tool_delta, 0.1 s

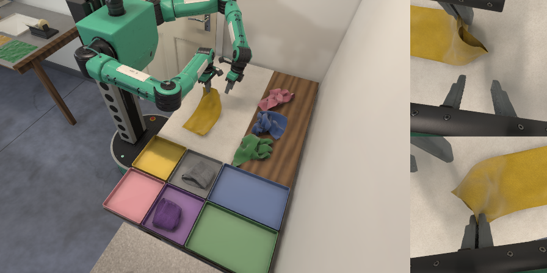R 19 891 1022, 9 99 -5, -53 0 -85, 2. L 130 876 1008, -24 97 -6, 50 17 85, 42. Base. Camera 1013, 0 79 61, 100 0 0

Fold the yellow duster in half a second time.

R500510496501497500498 L498496498 B500500500
